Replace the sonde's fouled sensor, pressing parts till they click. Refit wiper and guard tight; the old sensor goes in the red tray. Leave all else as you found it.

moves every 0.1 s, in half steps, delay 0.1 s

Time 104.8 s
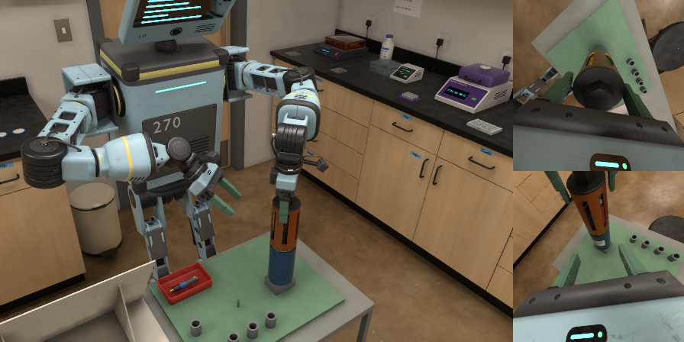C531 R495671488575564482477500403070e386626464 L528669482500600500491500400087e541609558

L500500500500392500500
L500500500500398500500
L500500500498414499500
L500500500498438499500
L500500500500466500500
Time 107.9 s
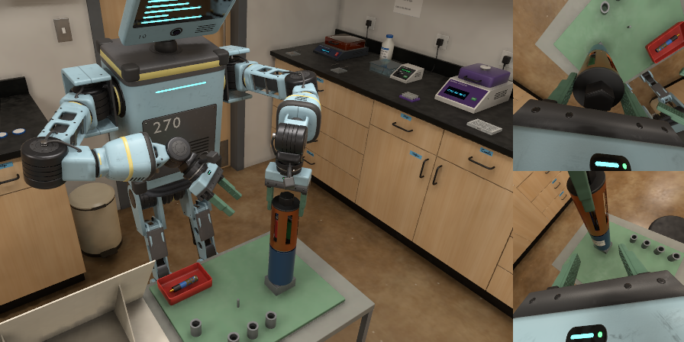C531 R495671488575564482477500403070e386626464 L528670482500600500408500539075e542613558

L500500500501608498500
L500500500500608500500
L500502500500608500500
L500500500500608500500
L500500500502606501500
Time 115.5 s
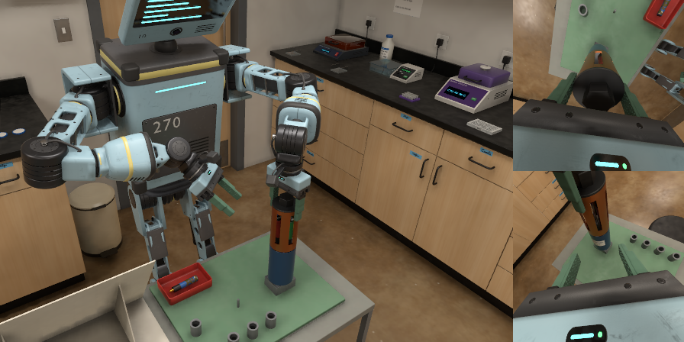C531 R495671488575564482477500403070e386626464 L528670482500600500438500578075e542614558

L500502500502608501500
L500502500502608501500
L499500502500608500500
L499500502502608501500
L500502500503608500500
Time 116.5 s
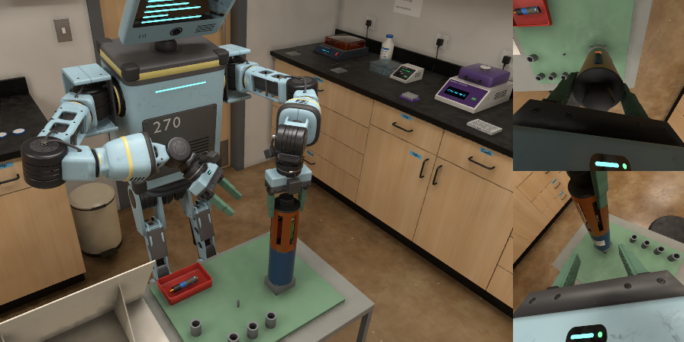C531 R495671488575564482477500403070e386626464 L528670482500600499596501527075e542617558

L500500500501534498512
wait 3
L500500500500500500500
hold
hold
L500500500500474500500
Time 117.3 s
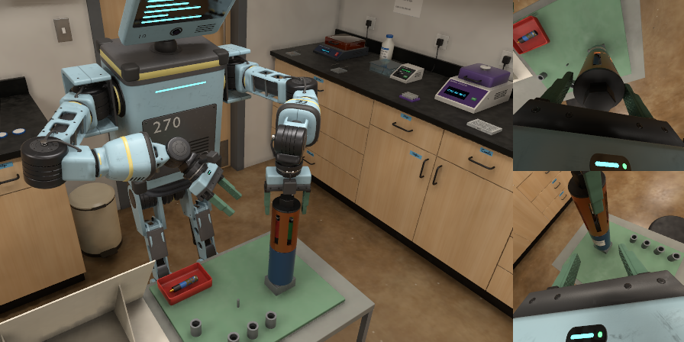C531 R495671488575564482477500403070e386626464 L528671482500600500600500506087e542617558

L500500500500446500500
L500500500500420500500
L500500500498404499500e502490501
L500500500498398499500
L500500500500396500500
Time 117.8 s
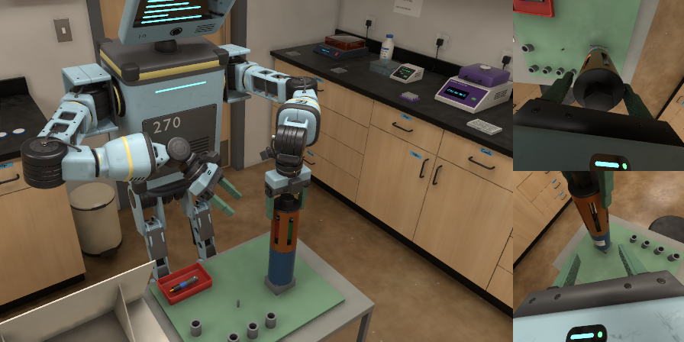C531 R495671488575564482477500403070e386626464 L528671482500600500583500556087e542616558

L500500500500396500500
L500500500498396499500
L500500500498396499500
L502500501498396499500
L500500500498394499500
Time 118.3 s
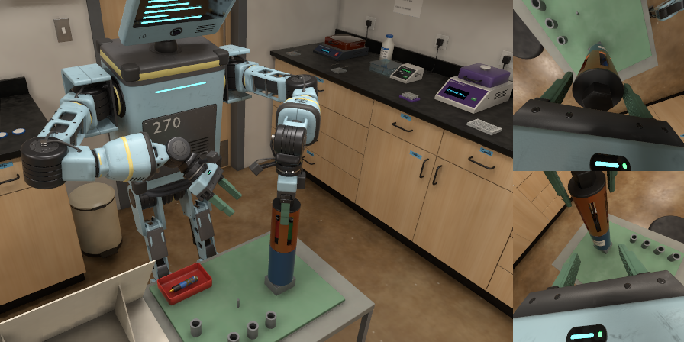C531 R495671488575564482477500403070e386626464 L528671482500600500501500600087e542615558

L500500500497396500500
L500500500499396502500
L500500500500396500500e497490500
L500500500500396500500
L500500500498396499500
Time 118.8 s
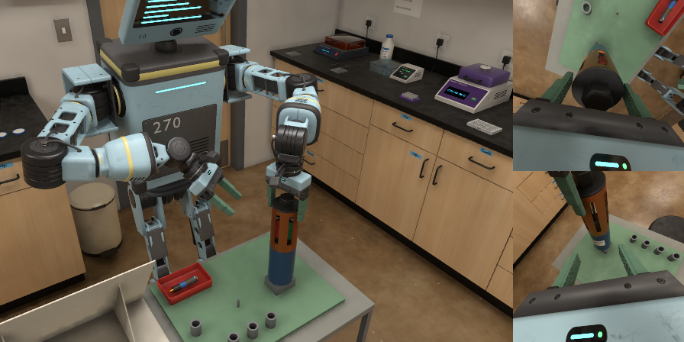C531 R495671488575564482477500403070e386626464 L528671482500600500418500557087e542614558

L500500500498394499500
L500500500500396500500
L500500500500394500500
L500500500498398499500
L500500500498416499500
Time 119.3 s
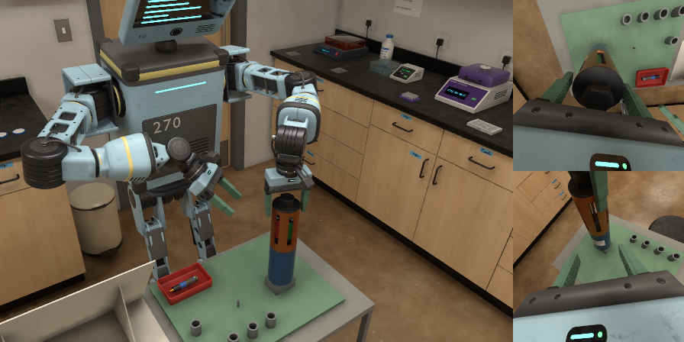C531 R495671488575564482477500403070e386626464 L528671482500600500406500465087e542613558

L500500500500440500500
L500500500500468500500
hold
hold
L500500500500500500475
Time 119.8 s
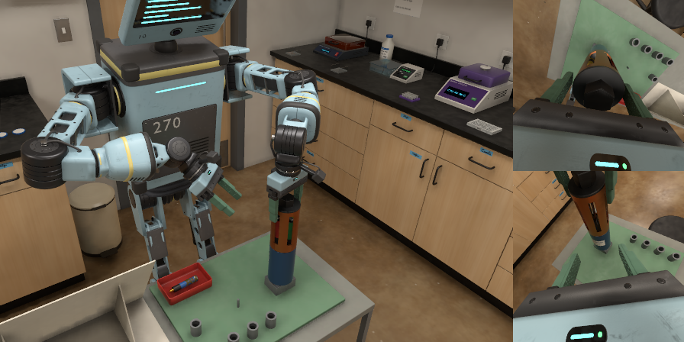C531 R495671488575564482477500403070e386626464 L528671482500600500432500427087e542612558

hold
hold
hold
hold
hold
L500500500500526500500
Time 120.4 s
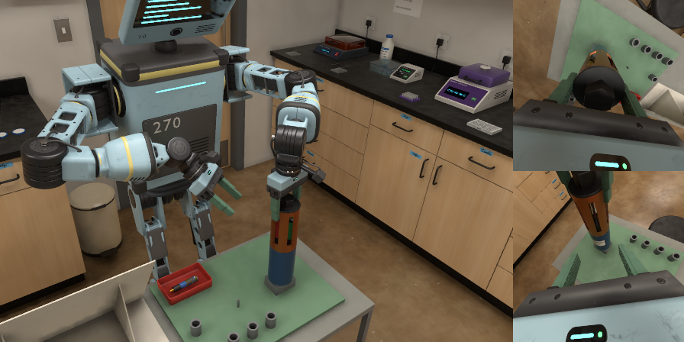C531 R495671488575564482477500403070e386626464 L528671482500600500432500426074e542612558

L500500500500556500500
L500500500502582501500
L500500500502598501500
L500500500500604500500e498500499
L500500500500606500500
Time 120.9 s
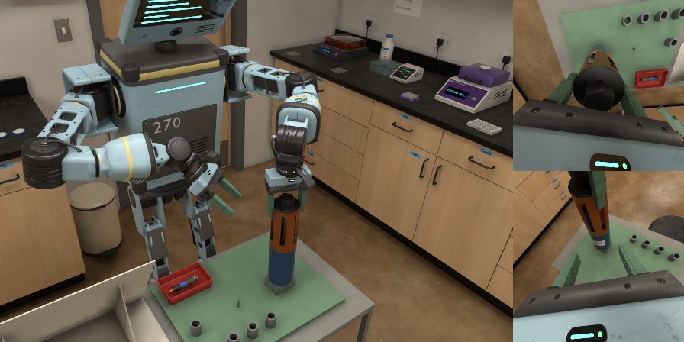C531 R495671488575564482477500403070e386626464 L528671482500600500402500482074e542613558

L498500499502608501500
L498500499503608500500
L498500499502606501500
L500500500502606501500
L499500502502606501500
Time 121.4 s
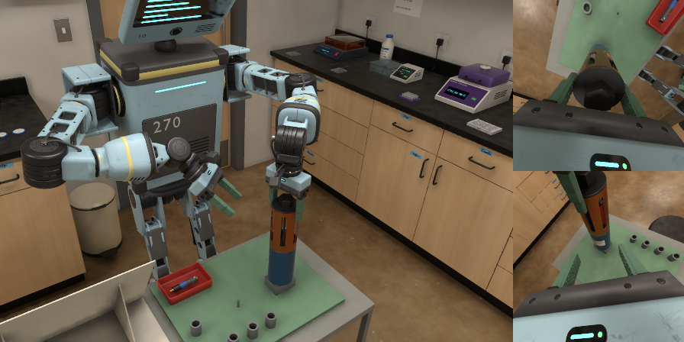C531 R495671488575564482477500403070e386626465 L529671482500600500431500572074e542614558

L499500502502608501500
L499500502502606501500
L497500500502602501500
L497500500503584500500
L499500502503566500500
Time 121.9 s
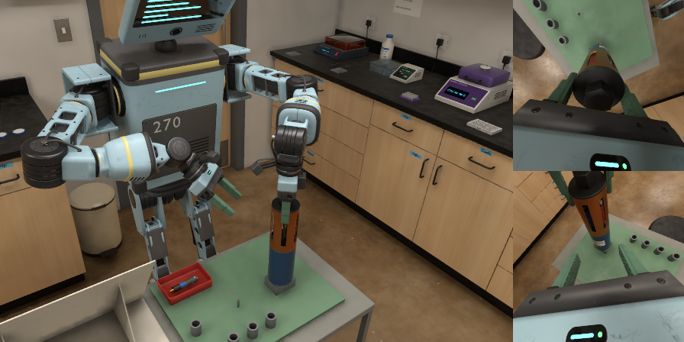C531 R495671488575564482477500403070e386626464 L529671482500600499519501598074e542616558

L499500502503556500500
L499500502503554500500
L499500502503556500500
L499500502503552500500
L499500502503540500500
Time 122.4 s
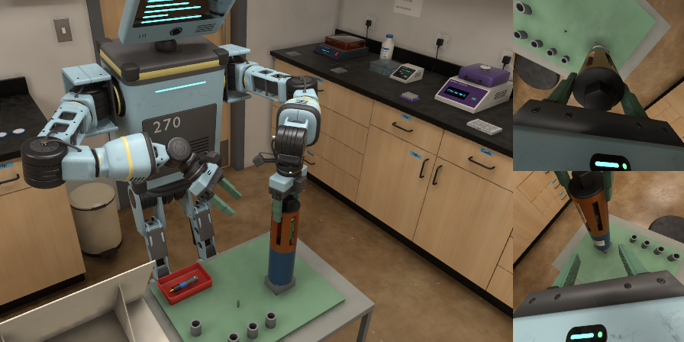C531 R495671488575564482477500403070e386626464 L529671482500600499563501578075e542616558

hold
hold
hold
L499500502501506498518
hold
hold
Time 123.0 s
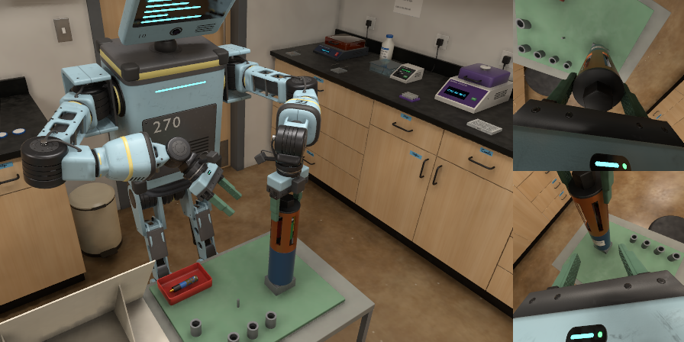C531 R495671488575564482477500403070e386626465 L528671482500600499571501570076e542617558

hold
hold
hold
L501482498500500500516
L500462500
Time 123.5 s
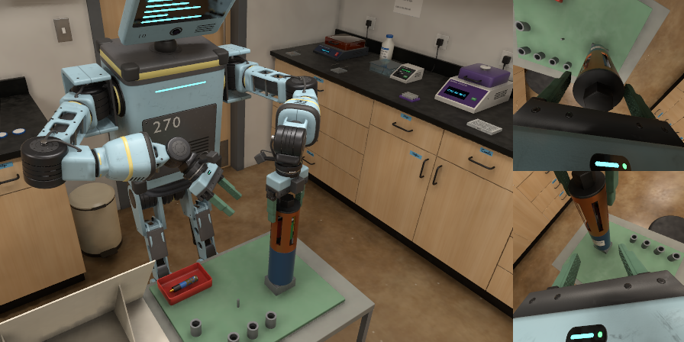C531 R495671488575564482477500403070e386626465 L528671482501600500573500569093e542617558

L500434500
L499422504497498500500
L497426518488500499500
L497442535477500498500e554464561
L498464548470500498500
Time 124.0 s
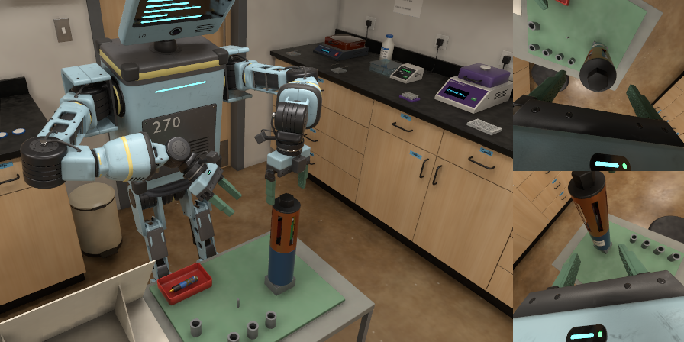C531 R495671488575564482477500403070e386626465 L528655484501600496572502569109e544609561

L496480554467500498500
L494488553465500497500
L493490551465500497500
L493490554467500498500
L493490554467502498500
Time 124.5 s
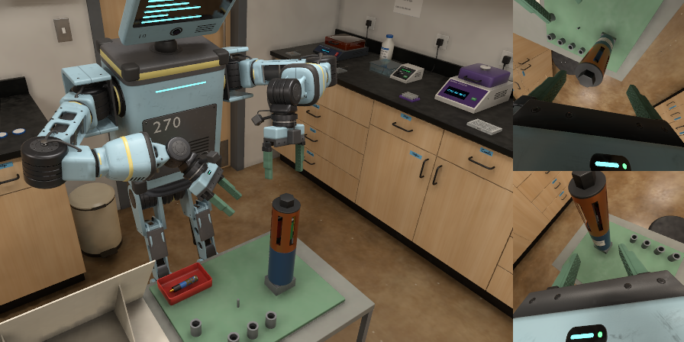C531 R495671488575564482477500403070e386626464 L527649497504594465573521565109e560606584

L494490550468502497500
L495490545472500497500
L495492534480500498500
L496494522486500499500
L497498510493500500500
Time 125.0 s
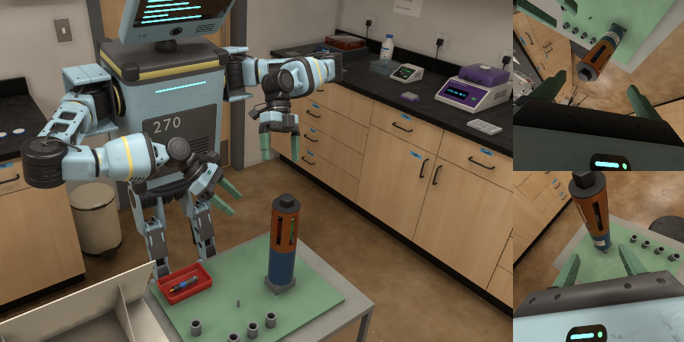C531 R495671488575564482477500403070e386626464 L526646510506581441574536557109e568609603

L499500504
hold
hold
hold
hold
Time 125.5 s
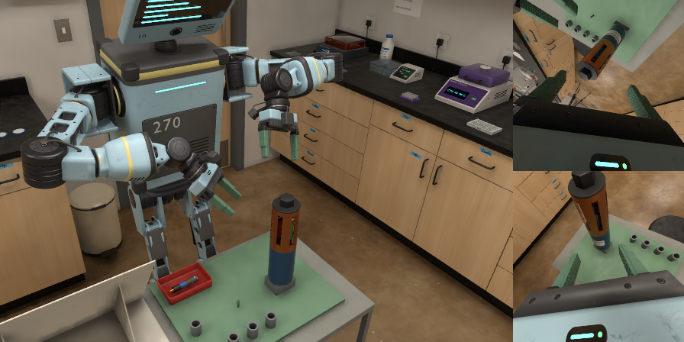C531 R495671488575564482477500403070e386626464 L525646511507579439574538556109e569610605

hold
hold
hold
hold
hold
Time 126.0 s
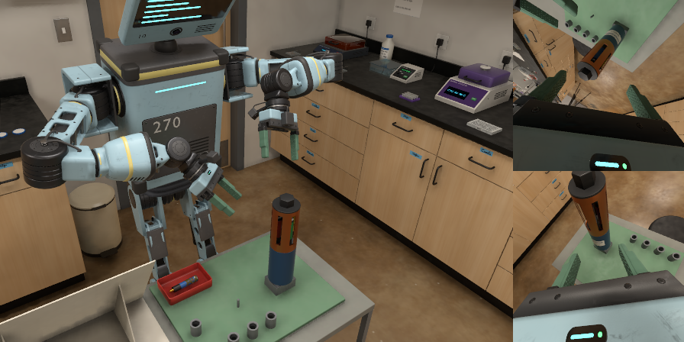C531 R495671488575564482477500403070e386626464 L525646511507579439574538556109e569610605

done
